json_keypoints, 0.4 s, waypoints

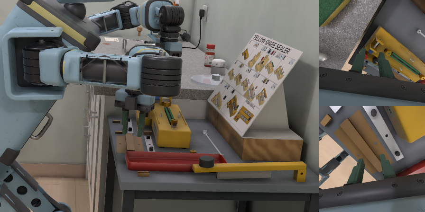R 332 -112 50, 0 -1 -100, 92 -38 0, 37. L 457 199 168, 0 0 -100, 40 -92 -1, 30. Base. Camera 217 -1636 536, 12 96 -25, 99 -10 9
{"right": {"points": [332.5, -111.3, 169.9, 305.8, -101.1, 49.9, 358.3, -122.8, 49.9]}, "left": {"points": [457.8, 198.5, 288.0, 467.2, 175.9, 167.8, 447.2, 221.9, 168.1]}, "base": [0.0, 0.0, 0.000]}

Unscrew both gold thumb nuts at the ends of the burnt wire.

{"right": {"points": [364.2, -104.4, 203.6, 355.5, -82.7, 83.4, 372.2, -127.9, 83.7]}, "left": {"points": [459.6, 155.2, 257.0, 449.3, 132.5, 137.0, 470.3, 178.0, 137.0]}}
